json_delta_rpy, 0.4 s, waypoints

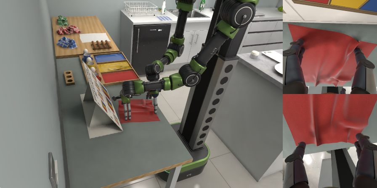R 369 58 842, -1 -1 -100, -10 -99 2, 126, tips 0 -74 145, 12 74 146, -12 74 147. L 549 40 815, -1 0 -100, -8 -100 0, 126, tips 0 75 145, 12 -74 146, -12 -74 146. Base. Camera 867 968 1685, -33 -73 -60, -93 36 8

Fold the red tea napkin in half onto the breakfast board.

{"right": {"position": {"x": 3.8, "y": 13.4, "z": -3.0}, "grip": 0.85, "thumb": {"thumb_x": 0.0, "thumb_y": 13.3, "thumb_z": -0.3}, "index": {"index_x": 0.0, "index_y": -14.2, "index_z": 0.3}, "middle": {"middle_x": 0.0, "middle_y": -13.1, "middle_z": -0.7}}, "left": {"position": {"x": 0.9, "y": 0.1, "z": -0.7}, "rotation": {"roll": 0.7, "pitch": 0.1, "yaw": 0.0}, "thumb": {"thumb_x": 0.0, "thumb_y": -2.1, "thumb_z": 0.9}, "index": {"index_x": 0.0, "index_y": 1.0, "index_z": 1.0}, "middle": {"middle_x": 0.0, "middle_y": 0.4, "middle_z": 0.4}}, "base": {"forward": 0.0, "left": 0.1, "turn_left": 0.0}}
